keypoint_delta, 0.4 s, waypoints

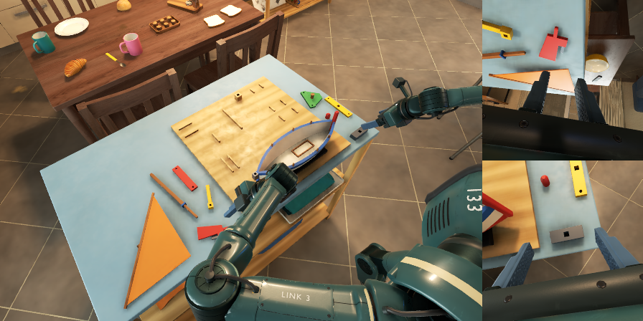R 430 712 656, -34 82 46, 80 -1 61, 85. L -55 720 298, -62 76 -19, 30 1 -95, 36. Base. Camera 820, -3 82 57, 100 4 0

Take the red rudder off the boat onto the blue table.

R509459486501500500501500500 L508459484510498465489500530 B500500500
